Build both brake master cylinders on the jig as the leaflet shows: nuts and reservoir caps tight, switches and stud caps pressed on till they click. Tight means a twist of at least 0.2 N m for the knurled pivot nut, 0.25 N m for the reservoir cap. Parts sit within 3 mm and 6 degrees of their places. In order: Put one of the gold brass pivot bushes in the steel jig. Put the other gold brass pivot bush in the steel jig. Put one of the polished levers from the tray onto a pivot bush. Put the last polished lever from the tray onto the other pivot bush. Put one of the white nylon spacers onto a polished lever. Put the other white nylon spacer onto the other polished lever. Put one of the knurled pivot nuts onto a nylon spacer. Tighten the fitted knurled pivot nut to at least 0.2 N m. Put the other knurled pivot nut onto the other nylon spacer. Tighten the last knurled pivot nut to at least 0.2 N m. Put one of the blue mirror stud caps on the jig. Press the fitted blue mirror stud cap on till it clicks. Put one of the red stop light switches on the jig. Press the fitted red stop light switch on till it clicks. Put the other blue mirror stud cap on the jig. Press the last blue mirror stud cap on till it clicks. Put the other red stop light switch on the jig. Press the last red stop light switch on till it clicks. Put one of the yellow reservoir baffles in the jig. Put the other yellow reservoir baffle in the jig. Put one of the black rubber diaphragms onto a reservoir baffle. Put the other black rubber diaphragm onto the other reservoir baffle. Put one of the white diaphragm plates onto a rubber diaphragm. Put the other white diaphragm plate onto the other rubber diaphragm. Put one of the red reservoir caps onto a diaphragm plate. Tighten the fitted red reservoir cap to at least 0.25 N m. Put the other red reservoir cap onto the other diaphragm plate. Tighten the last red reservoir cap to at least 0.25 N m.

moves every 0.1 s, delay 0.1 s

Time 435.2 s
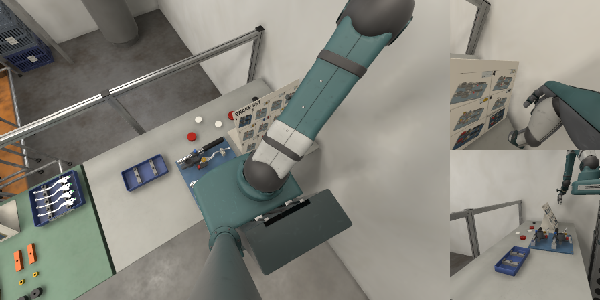C568 R593684377500600499560500580036t515511624i515581625m507544574e559549329 E475568

B511500515
R502499498
hold
hold
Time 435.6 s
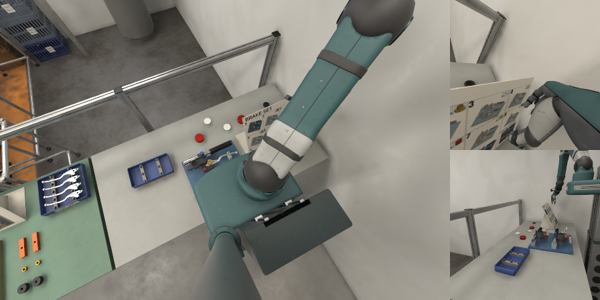C568 R593684378500600500560500580036t515511624i515581625m507544574e560549328 E475568

hold
hold
hold
hold
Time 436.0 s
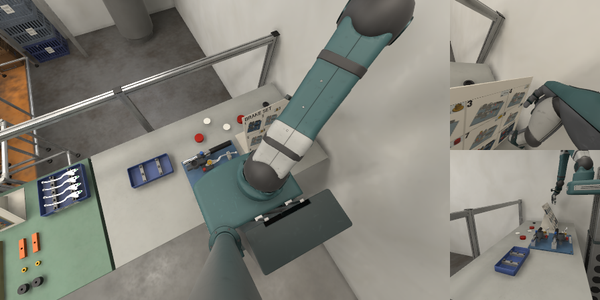C568 R594684378500600500560500580036t515511624i515581625m507544574e561549328 E475568

hold
hold
R497495511500498500500t500499500i500502500
R494490522500496501500
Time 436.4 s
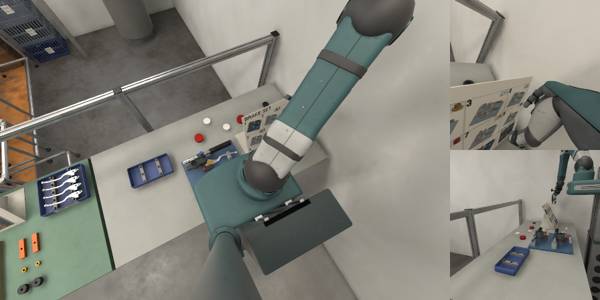C568 R593683379500600500559500581037t515511624i515582625m507544574e560549328 E475568

R490486535499494501500
R487485543499492501500
R486489548499491501500
R485496549499492501500
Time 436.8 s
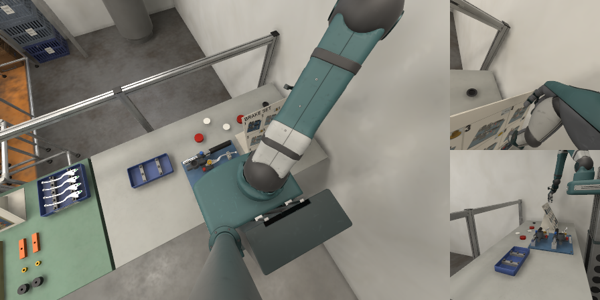C568 R589678396499600498550502586038t515511624i515583625m507544574e555549331 E475568

R484510546499493501500
R483522541499493501500
R482533535500494500500
R483539531500495500500
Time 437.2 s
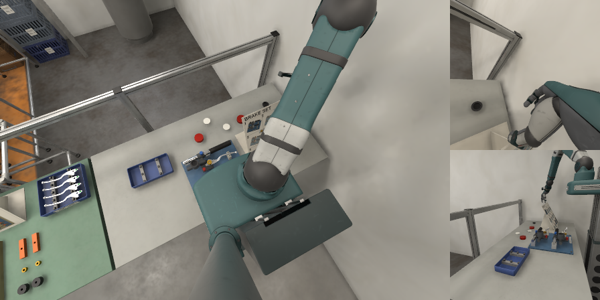C568 R583684412498600495542505591038t515511624i515583625m507544574e554559343 E475568

R485543527500496500500
R486545525501496500500
R487548521501496500500
R487549519501497500500
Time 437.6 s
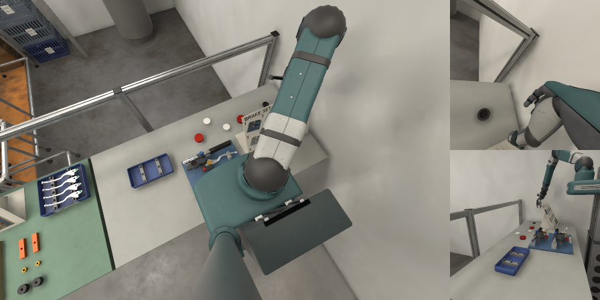C568 R576705424498600495535506593038t515511624i515583625m507544574e554576354 E475568

R488549516501497500500
R489549514501497500500
R493544511
R496537507502499499500
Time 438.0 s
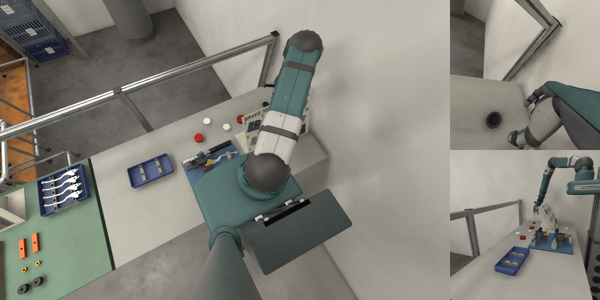C568 R572725430498600495532506595038t515511624i515583625m507544574e553595361 E475568

R498527503
R498520500
R499513499
R500507499
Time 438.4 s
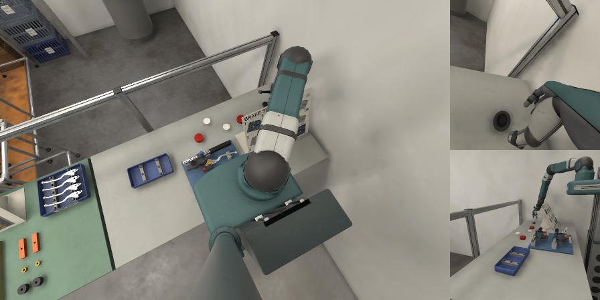C568 R572733431499600496531504595038t515511624i515583625m507544574e553604362 E475568

R501503500
hold
hold
hold
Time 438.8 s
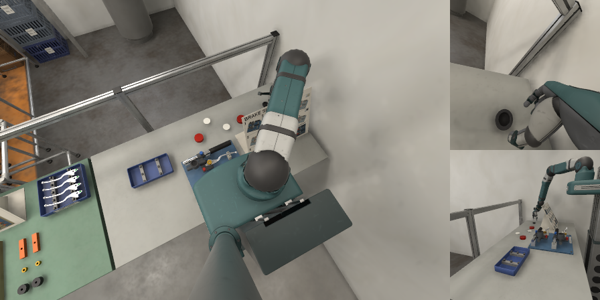C568 R572735431499600496531504595038t515511624i515583625m507544574e553605362 E475568

hold
R493510501500499500500
R487520503500498500500
R490523502
R497520501
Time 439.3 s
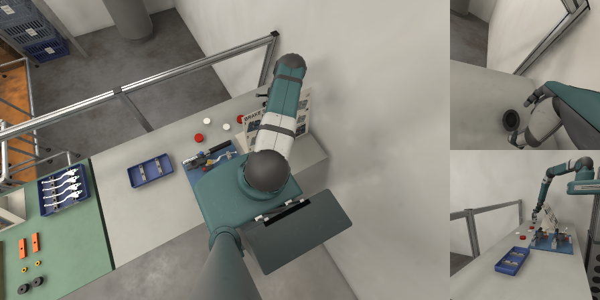C568 R569741432499600496530504595038t515511624i515583625m507544574e551611363 E475568

R500515500
R499511500
R499507500
R499503500
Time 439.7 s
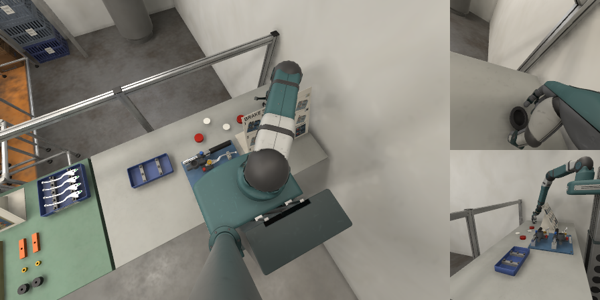C568 R568746432499600496530504595038t515511624i515583625m507544574e551616363 E475568

R500501499
R500501499
R500501500500500500500
Rt500506500i500494500
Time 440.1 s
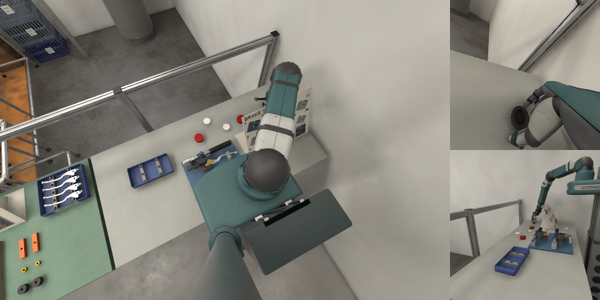C568 R568747432499600497530504595038t515511624i515583625m507544574e551617363 E475568

hold
hold
Rt500504500i500495500
Ri500495500
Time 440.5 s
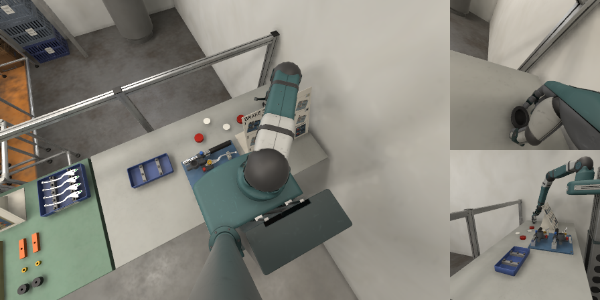C568 R568747432499600497530504595028t515517624i515576625m507544574e551617363 E475568

Rt500503500
Rt501500500i501500500
Rt501504500i501496500m500500498
Rm500500497
Rt500505500i500495500m500500497
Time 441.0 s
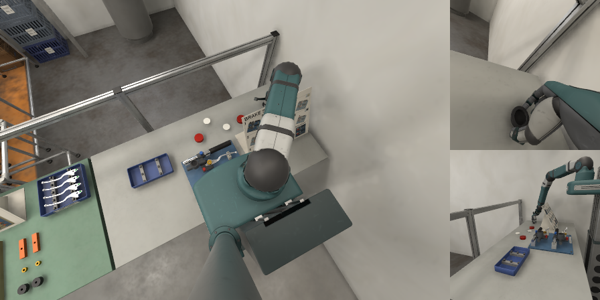C568 R568747432499600497530504595026t515518624i516574625m507544572e551617363 E475568

Rt500506499i500495499m500500497
R500498500i500494499m500500497
R499488500m500500497
R497476499m500500497
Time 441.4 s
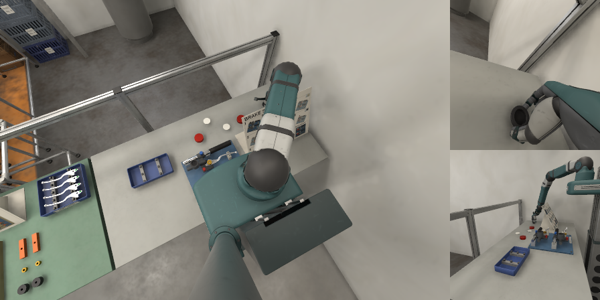C568 R568745432499600497530504595025t515519624i515573625m507544568e551615363 E475568

R489466492501498500500
R479463484502497499500
R472465478501496499500
R467470475500495500500
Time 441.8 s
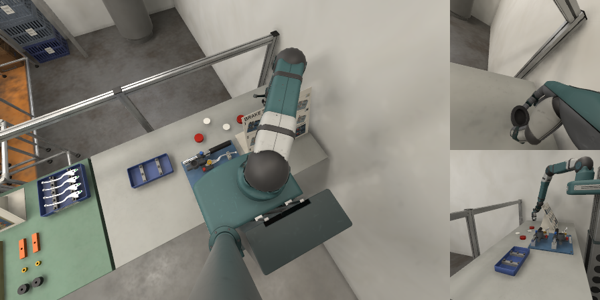C568 R562732428500600499527501596025t515519624i515573625m507544567e548597363 E475568

R462475474499494500500
R460478474499493500500
R458479475498493501500
R457480475498493501500
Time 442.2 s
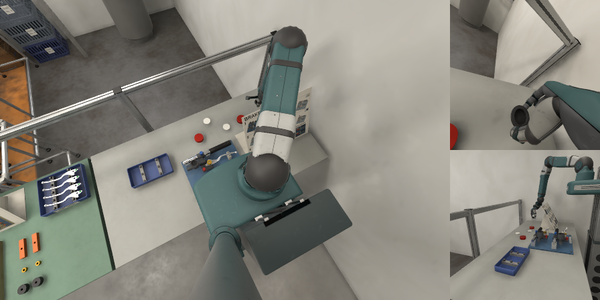C568 R547721417500600499518501598025t515519624i515573625m507544567e539583361 E475568

R457483474498492500500
R458486472498491500500
R458487470499491500500
R458488467499491501500t500505500
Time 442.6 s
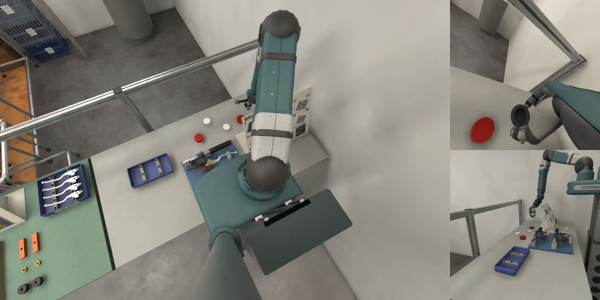C568 R530714405500600496506504600023t515520624i515572625m507544567e529574358 E475568

R459491465499491501500
R460494463500490501500
R462497462501490500500
R464498461501490500500
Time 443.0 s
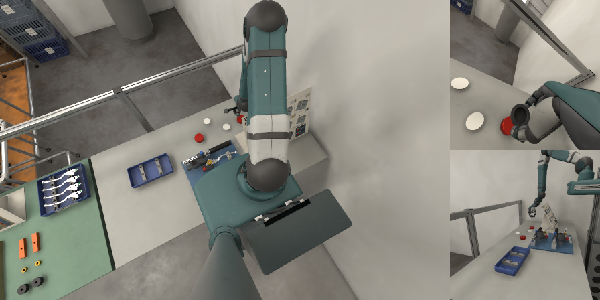C568 R512711388501600497490503599023t515520624i515572625m507544567e519569355 E475568

R466499460501490501500
R467500458501489501500
R468501456501488500500
R469501457501488501500
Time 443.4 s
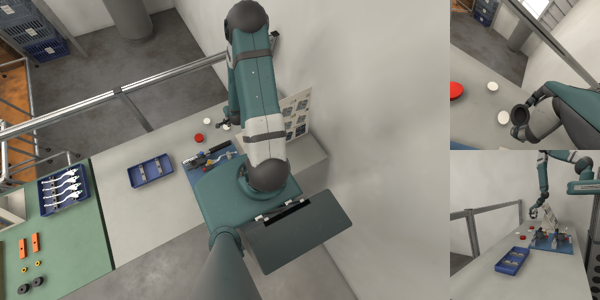C568 R500710373501600499476501597023t515520624i515572625m507544567e507570353 E475568

R474501463501489501500
R480501471500491501500
R488501484
hold
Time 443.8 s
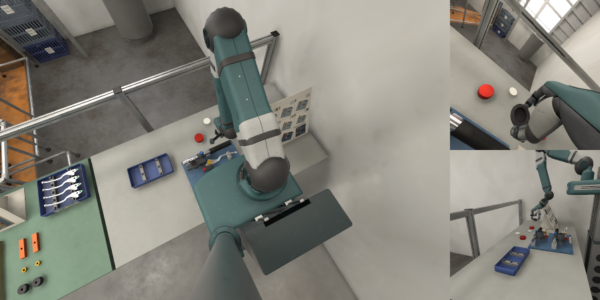C568 R491711359500600500462500593023t515520624i515572625m507544567e498572352 E475568

R498500499500499500500
hold
R500500499500500500500
R500500500 B499500501
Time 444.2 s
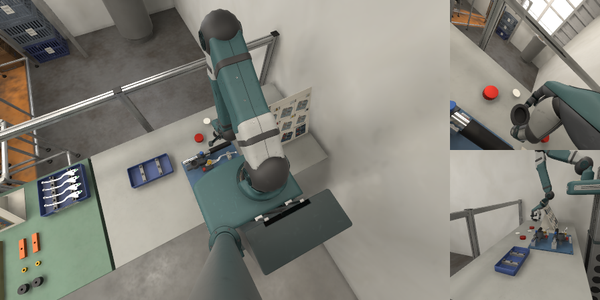C568 R490711358500600500462500592023t515520624i515572625m507544567e497572351 E475568

B493500509
B483500523
R500499498 B470499539
B460498553
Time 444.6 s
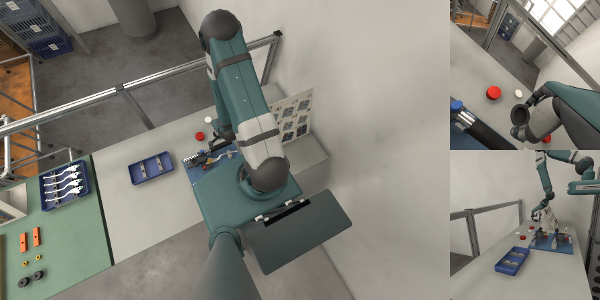C568 R490711358500600500462500592023t515520624i515572625m507544567e497572347 E475568

R500499497 B452497562
B449497566
B449497566
B452497563
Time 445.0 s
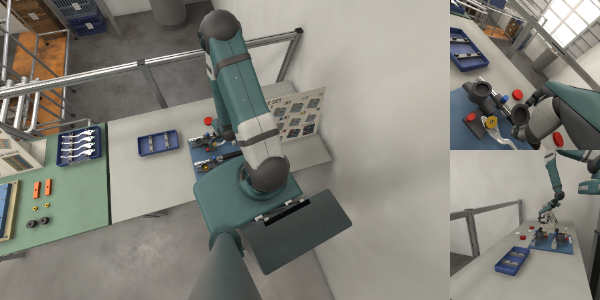C568 R490711358500600500462500592023t515520624i515572625m507544567e496572348 E475568

B459498555
B469499541
R500501502 B481499526
B492500510
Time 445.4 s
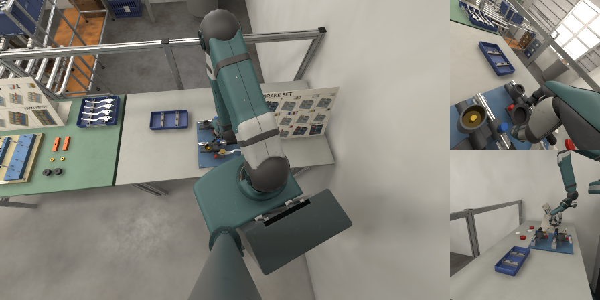C568 R490710359500600500462499592023t515520624i515572625m507544567e496572352 E475568

R500501502
hold
hold
hold
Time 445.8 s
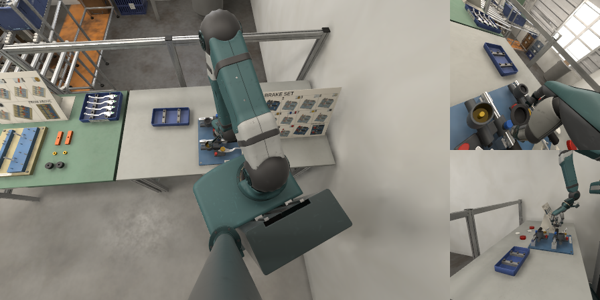C568 R490711358500600500462500592023t515520624i515572625m507544567e497572351 E475568

R498499500497499499500 B500500500
R494497500494498498500
R486491498492496496500
R479488493491493496500
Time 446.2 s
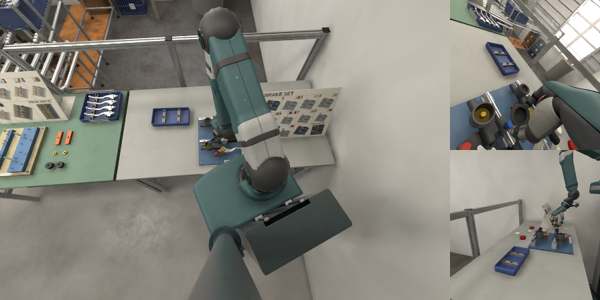C568 R488710358502600495460506592023t515520624i515572625m507544567e496567348 E475568

R475492484496490498500
R476500476501489501500
R483510478505491503500
R490517485506495504500
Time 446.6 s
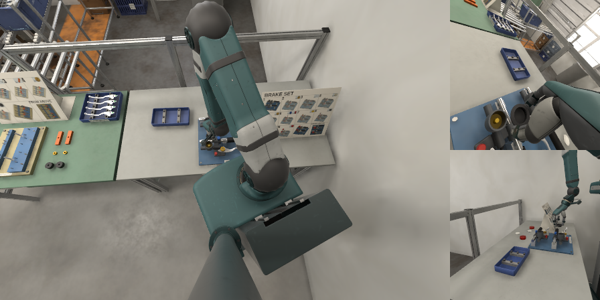C568 R479708351505600492448510585023t515520624i515572625m507544567e488567343 E475568

R495518492504498503500
R498516497
R499511499
R499506500
